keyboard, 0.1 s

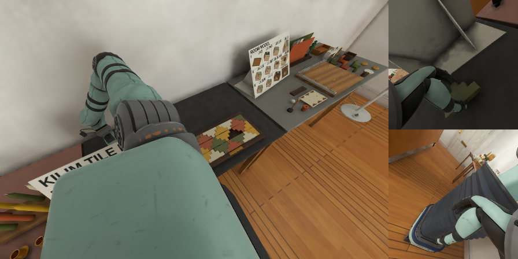R 309 571 -190, 1 100 0, -98 1 -20, 65, tips 13 1 105, 18 78 105, 3 78 105. L -416 597 292, -1 100 1, -70 -1 72, 47, tips 13 -9 105, 18 -68 106, 3 -68 105. Base. Head 66 54. Camera 636, -4 82 57, 100 5 0

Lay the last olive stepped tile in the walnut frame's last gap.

R> x1 L> d8 r10 w10 e4 x15
